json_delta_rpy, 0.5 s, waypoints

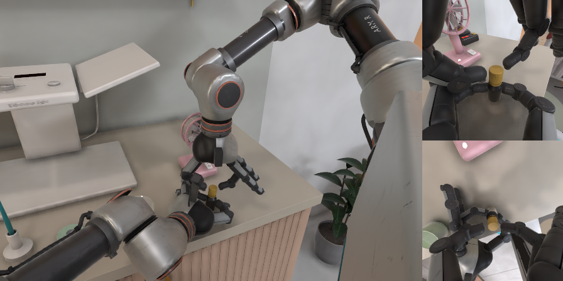R 392 -277 920, 1 -1 -100, -82 -58 0, 25, tips 0 -22 129, 23 103 129, 0 20 130, -23 102 130. L 398 -286 883, 9 -95 -30, -99 -5 -12, 17, tips 0 21 130, 23 -84 143, 0 -13 128, -23 -84 143. Base. Camera 169 168 1320, 40 -77 -49, -87 -48 4

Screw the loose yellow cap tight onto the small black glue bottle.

{"right": {"position": {"x": -0.1, "y": 0.2, "z": 0.1}, "grip": 0.11, "thumb": {"thumb_x": 0.0, "thumb_y": 6.7, "thumb_z": 0.1}, "index": {"index_x": 0.0, "index_y": 0.2, "index_z": -0.2}, "middle": {"middle_x": 0.0, "middle_y": -3.1, "middle_z": 0.1}, "ring": {"ring_x": 0.0, "ring_y": 0.8, "ring_z": -0.6}}, "left": {"position": {"x": 0.0, "y": -0.3, "z": -1.1}, "rotation": {"roll": 0.0, "pitch": -0.1, "yaw": 0.0}, "grip": 0.01, "thumb": {"thumb_x": 0.0, "thumb_y": -14.2, "thumb_z": -7.3}, "index": {"index_x": 0.0, "index_y": -4.8, "index_z": -3.7}, "middle": {"middle_x": 0.0, "middle_y": 20.0, "middle_z": -13.0}, "ring": {"ring_x": 0.0, "ring_y": -4.8, "ring_z": -3.7}}}
